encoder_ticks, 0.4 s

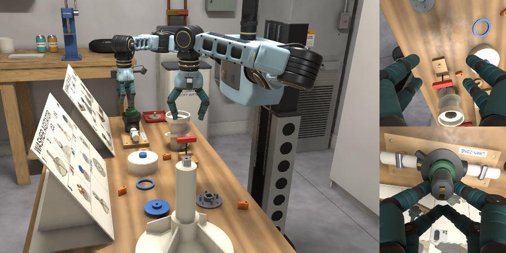R joints 94 31 -87 87 -87 95 138, 515 -115 156, 0 0 -100, -15 99 0, 21, tips 19 -19 131, 19 18 130, -19 5 129, -19 -5 130. L joints 144 75 -125 123 -69 98 31, 371 300 229, 0 -1 -100, 97 -25 0, 59, tips 19 38 131, 19 -38 131, -19 -38 131, -19 38 131. Torso joints 622. Base. Camera 636 1230 568, -26 -89 -37, -96 27 2
3115,2397,1060,3034,1055,3132,3615,21,19,-19,131,19,18,130,-19,5,129,-19,-5,130,3689,2902,628,3448,1258,3164,2398,59,19,38,131,19,-38,131,-19,-38,131,-19,38,131,622,0,0,2048

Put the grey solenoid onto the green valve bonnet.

3114,2409,1059,3044,1056,3131,3819,6,19,6,120,18,-21,105,-19,-28,104,-19,28,105,3690,2902,628,3448,1258,3165,2398,60,19,37,131,19,-37,131,-19,-37,131,-19,37,131,622,0,0,2048
